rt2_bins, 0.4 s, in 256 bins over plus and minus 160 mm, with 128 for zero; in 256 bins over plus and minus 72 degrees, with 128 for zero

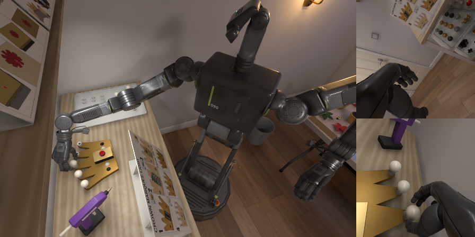R 534 -533 59, 1 0 -100, 91 42 1, 39, tips 15 20 124, 24 73 126, 6 74 125, -10 40 66, -22 39 59. L 113 434 162, 36 27 -89, -77 63 -11, 60, tips 15 -9 124, 21 -84 125, 4 -84 125, -12 -85 122, -27 -84 111. Base. Camera 632 90 896, -58 -31 -75, -53 85 5

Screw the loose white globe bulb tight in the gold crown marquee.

0 127 127 128 128 128 128 184 128 133 128 128 122 128 128 123 129 128 128 128 128 128 128 128 128 128 128 128 128 96 128 128 128 128 128 128 128 128 128 128 128 128 128 128 128 128 128 128
